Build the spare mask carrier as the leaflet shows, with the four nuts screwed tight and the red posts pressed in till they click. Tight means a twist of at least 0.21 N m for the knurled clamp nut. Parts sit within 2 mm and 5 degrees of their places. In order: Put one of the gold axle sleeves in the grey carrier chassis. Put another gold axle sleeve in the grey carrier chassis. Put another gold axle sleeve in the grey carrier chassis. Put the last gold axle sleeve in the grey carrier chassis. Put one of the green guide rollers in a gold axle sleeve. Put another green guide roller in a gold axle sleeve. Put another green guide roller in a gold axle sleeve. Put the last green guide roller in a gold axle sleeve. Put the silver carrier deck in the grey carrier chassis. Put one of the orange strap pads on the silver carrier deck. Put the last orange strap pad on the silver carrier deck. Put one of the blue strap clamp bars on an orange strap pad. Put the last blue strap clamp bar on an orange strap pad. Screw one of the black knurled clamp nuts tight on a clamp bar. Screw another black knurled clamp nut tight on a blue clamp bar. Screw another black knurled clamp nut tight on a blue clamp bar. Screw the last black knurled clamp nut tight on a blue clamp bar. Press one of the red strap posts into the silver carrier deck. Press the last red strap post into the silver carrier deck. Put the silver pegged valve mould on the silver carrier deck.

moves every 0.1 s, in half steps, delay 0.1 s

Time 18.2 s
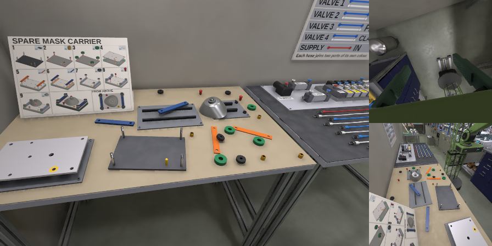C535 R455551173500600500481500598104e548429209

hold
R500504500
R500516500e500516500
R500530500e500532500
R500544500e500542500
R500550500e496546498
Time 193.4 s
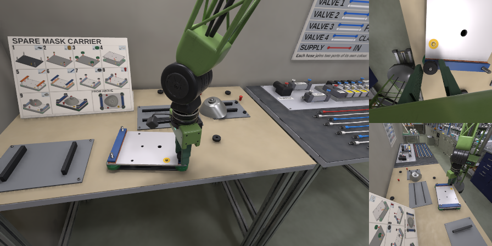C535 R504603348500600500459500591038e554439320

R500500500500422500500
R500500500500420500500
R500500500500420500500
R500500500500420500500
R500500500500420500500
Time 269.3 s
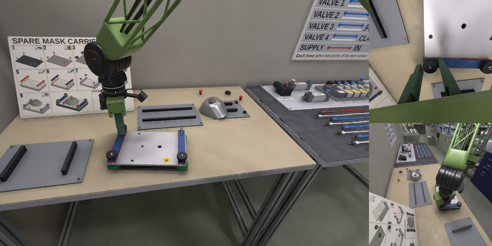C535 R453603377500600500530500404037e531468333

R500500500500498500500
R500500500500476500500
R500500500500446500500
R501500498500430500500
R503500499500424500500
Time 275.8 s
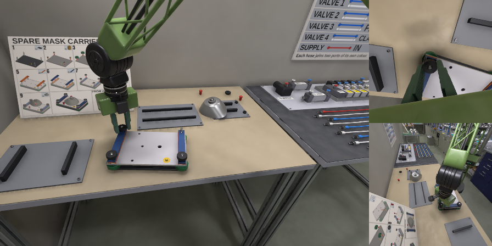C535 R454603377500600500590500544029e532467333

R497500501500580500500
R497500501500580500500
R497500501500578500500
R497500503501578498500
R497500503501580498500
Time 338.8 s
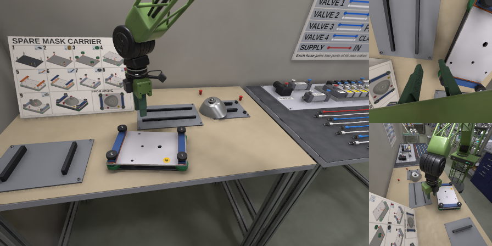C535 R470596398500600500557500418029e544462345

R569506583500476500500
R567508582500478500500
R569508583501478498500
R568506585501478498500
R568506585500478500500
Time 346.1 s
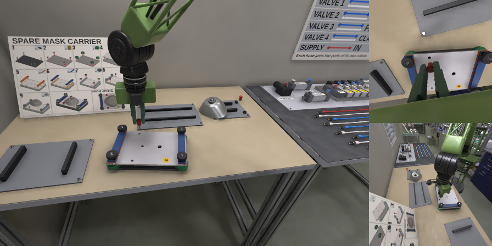C535 R468598378499600500598501521015e541457333

R496532500502500501500
R497526503
R499518502
R500516500
R500516500
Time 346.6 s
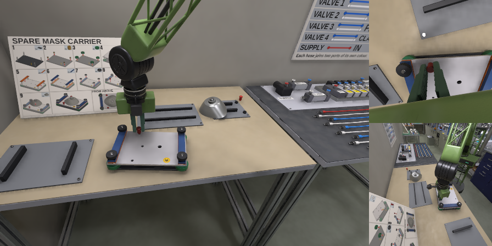C535 R467605378499600501598501521015e539461334

hold
hold
R500500500
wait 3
R500500500500500500514
R500500500500500500510
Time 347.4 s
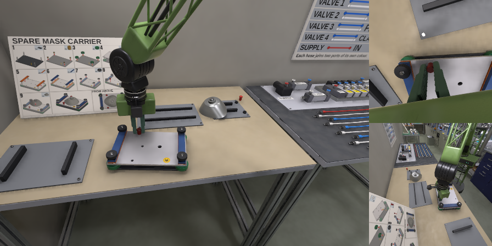C535 R467606378499600501598501521015e538461335

hold
hold
hold
hold
R503484503
R509468510
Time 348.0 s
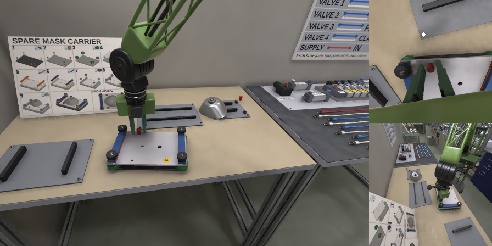C535 R467606378499600501598501521026e538461335

R528456527
R549456544
R563464557
R569476564500500500504
R570484566
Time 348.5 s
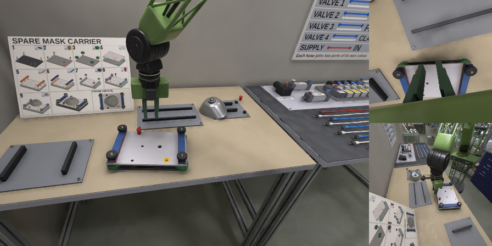C535 R478595389498600501598501521026e547454338

R571484564
R562486559
R555488551
R541490537
R527492524
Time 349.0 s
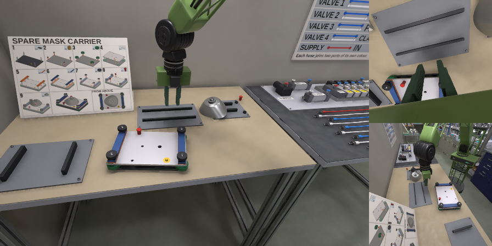C535 R495591404498600501598501521030e559450347

R512496512
hold
hold
hold
B500499499
B496493489
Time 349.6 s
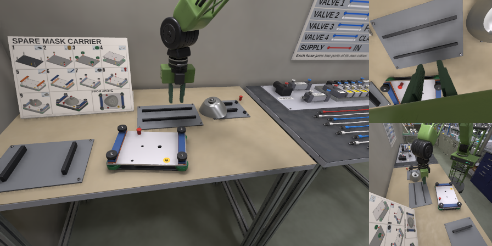C535 R498591407499600501598501521030e562449349

B488484472
B481474456
B480469450
B483471455
B490480470
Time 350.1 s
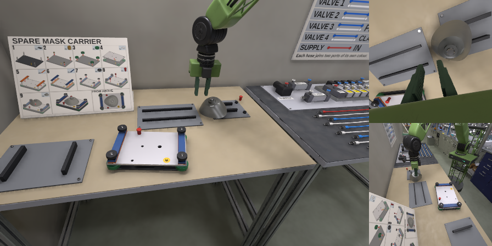C535 R533591430499600501600501508030e592449366

hold
hold
hold
hold
hold
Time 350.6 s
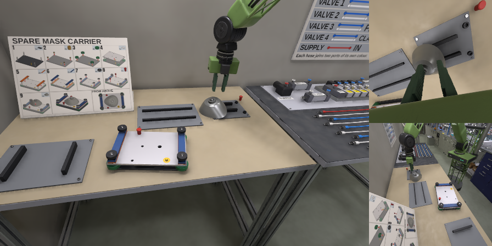C535 R542591436499600502600501505030e596449368

hold
R521506513500498500500
R543514527500494500500
R567522543498492499500
R582526552498490499500
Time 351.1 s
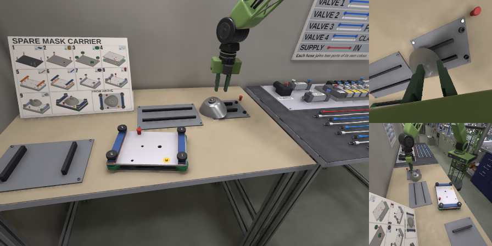C535 R547592439499600502600501507030e598450370

R591528558498488499500
R589526557499488497500
R583526554499488497500
R575524549500490500500
R556518537500494500500
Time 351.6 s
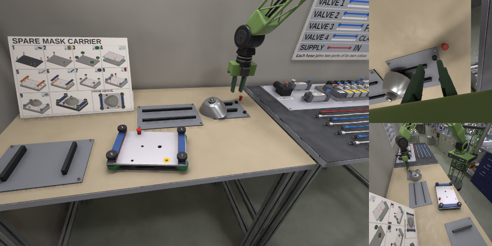C535 R570599454500600500599500517030e610454383

R536510522501496498500
R517506511
hold
hold
hold
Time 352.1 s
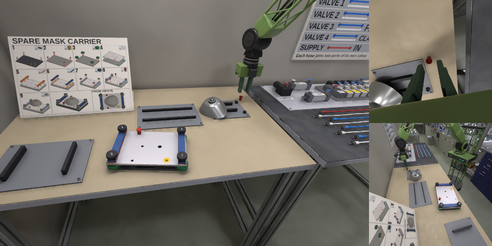C535 R578602460500600500598500521030e614456387

hold
hold
hold
hold
hold
R501500498
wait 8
R497506501
R496514500500498500500
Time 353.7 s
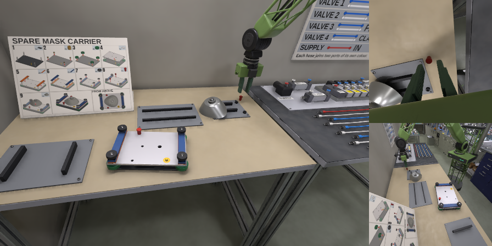C535 R579602459500600500598500521030e614456387

R496520500
R496524500
R497526501499500502500
R497528501
R500522500
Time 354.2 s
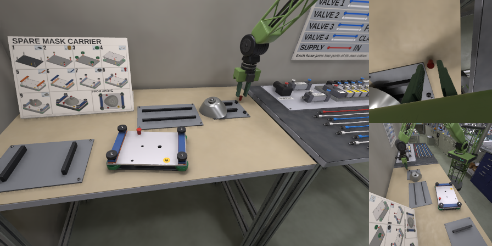C535 R577608460500600500598500521030e613460390

R500516500
hold
R500502500
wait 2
R500500500500500500471
hold
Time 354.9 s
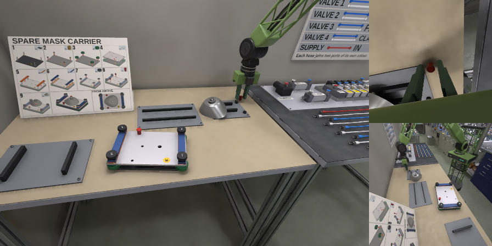C535 R577611460500600500598500521030e612462391

hold
hold
hold
hold
hold
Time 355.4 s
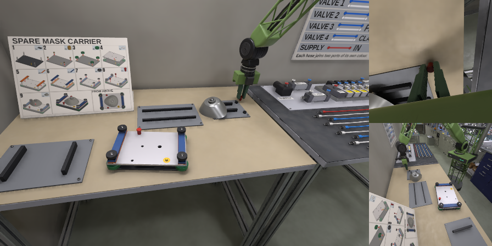C535 R577611460500600500598500521016e612462391

hold
R498478499
R494454493
R479438478500496500500
R460438461500492500500
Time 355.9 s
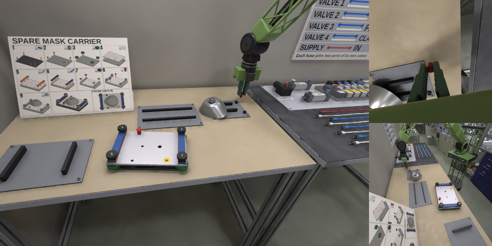C535 R576605458500600500598500522015e613459389

R441452443500490500500
R433470433500490500500
R428484429498488499500
R426484428498488499500
R426482428500488500500
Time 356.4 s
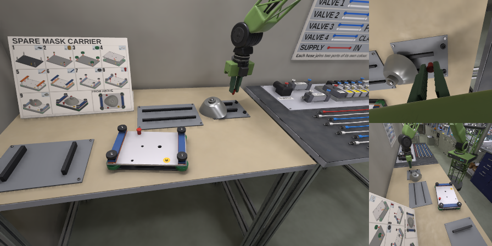C535 R560595442500600500595500532015e605450375

R426484428500488500500
R428484429498488499500
R428484429497488501500
R428484429499488502500
R426484428500488500500
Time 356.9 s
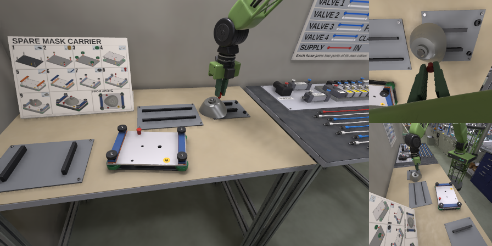C535 R540590422500600499591500542015e594446362

R426484428500488500500
R427486430498490499500
R436490436497490501500
R444500446499490502500
R466514466
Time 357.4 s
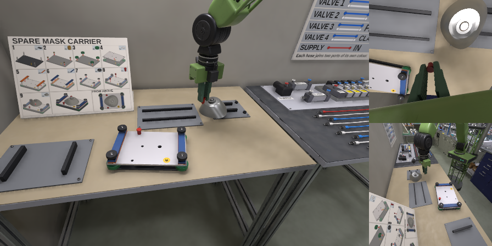C535 R521587403500600499586500551015e584444350

R486524486
R498520499
hold
hold
hold
B500501501
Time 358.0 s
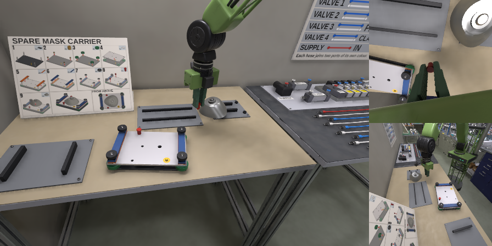C535 R518591400500600499585501552015e581445348

B502504510
B505510526
B508517544
B511522557
B513524562
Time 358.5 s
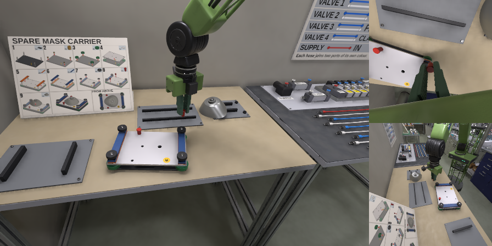C535 R495591378500600499578501562015e563445334

B514522560
B513518552
R502500501 B510513538
B505506520
hold
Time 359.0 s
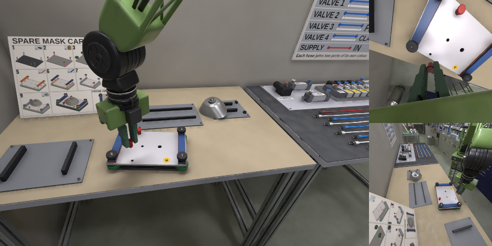C535 R467591345501600500567500574015e543445313

hold
hold
hold
hold
R502510505
R504522510500502500500
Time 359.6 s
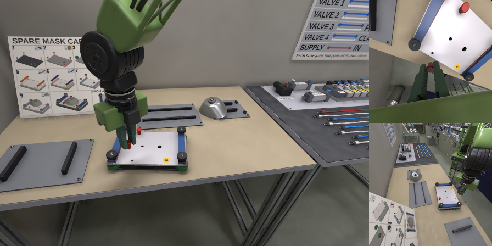C535 R468591345500600499567501574015e542445312

R504524510
R505516509
R503508503
hold
hold
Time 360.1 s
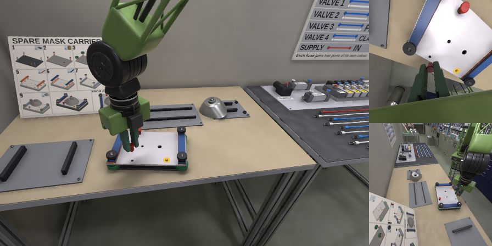C535 R469595347500600499568501574015e541448314

hold
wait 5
R501500503
hold
hold
hold
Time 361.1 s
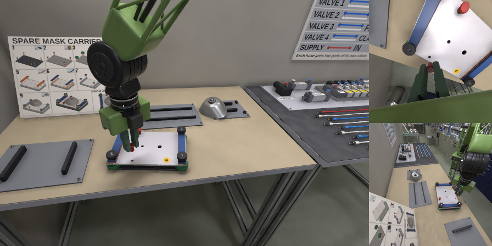C535 R469595347500600499568501574015e541448315

hold
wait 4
R500516500499500502500
R498532499500500504500
R496538500500500504500
R494534498500500504500
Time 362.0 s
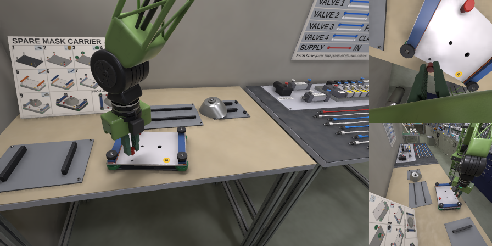C535 R468600347498600499568502574015e539449315

R496526500
R498518499
R500516500
R500516500
R500510500
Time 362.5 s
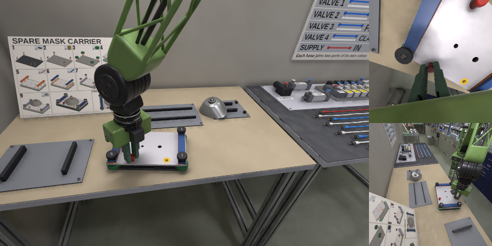C535 R468606347497600499568503574016e536453317

hold
hold
R500500500
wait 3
R500500500500500500514
R500500500500500500510
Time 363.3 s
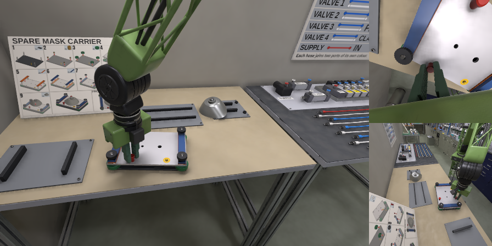C535 R468606347497600499568503574016e536453317

hold
hold
hold
hold
R502482501
R508460508
